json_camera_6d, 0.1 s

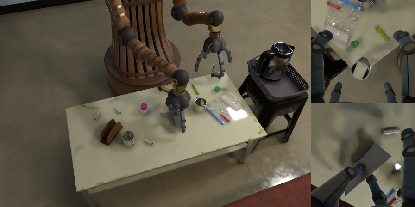R 117 52 1444, -1 61 79, 96 -21 17, 0, tips 0 -6 181, 126 0 173, 0 12 181, -116 0 177. L 344 -232 1544, 9 77 63, -95 26 -17, 195, tips 0 110 179, 110 0 179, 0 -110 179, -110 0 179. Camera 1240, 1 -61 -79
{"right": {"position": [0.117, 0.052, 1.444], "rotation": [-0.268, -0.762, 0.589, 0.963, -0.208, 0.169], "gripper": 0.000, "thumb": [0.000, -0.006, 0.181], "index": [0.126, 0.000, 0.173], "middle": [0.000, 0.012, 0.181], "ring": [-0.116, 0.000, 0.177]}, "left": {"position": [0.344, -0.232, 1.544], "rotation": [0.295, 0.585, -0.756, -0.951, 0.257, -0.172], "gripper": 0.195, "thumb": [0.000, 0.110, 0.179], "index": [0.110, 0.000, 0.179], "middle": [0.000, -0.110, 0.179], "ring": [-0.110, 0.000, 0.179]}}

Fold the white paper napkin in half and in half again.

{"right": {"position": [0.117, 0.053, 1.443], "rotation": [-0.268, -0.764, 0.588, 0.963, -0.235, 0.133], "gripper": 0.000, "thumb": [0.000, 0.014, 0.170], "index": [0.122, 0.000, 0.174], "middle": [0.000, -0.017, 0.163], "ring": [-0.115, 0.000, 0.177]}, "left": {"position": [0.344, -0.232, 1.544], "rotation": [0.294, 0.585, -0.756, -0.951, 0.257, -0.172], "gripper": 0.195, "thumb": [0.000, 0.110, 0.179], "index": [0.110, 0.000, 0.179], "middle": [0.000, -0.110, 0.179], "ring": [-0.110, 0.000, 0.179]}}
